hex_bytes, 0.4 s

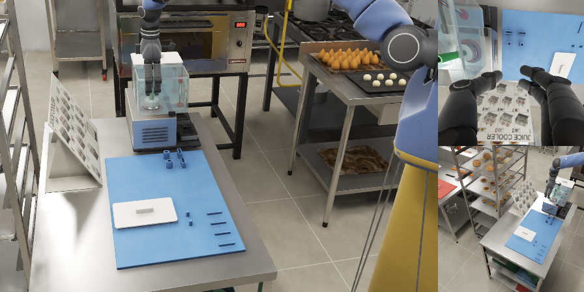R -195 684 1526, 0 100 -1, 26 -1 -97, 33, tips 0 -28 177, 15 27 178, -15 27 178. Base. Camera 1000, 3 51 86, 100 -6 0

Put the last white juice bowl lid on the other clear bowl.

71FBF1A68800800800C90800800800800800800800800800800800800
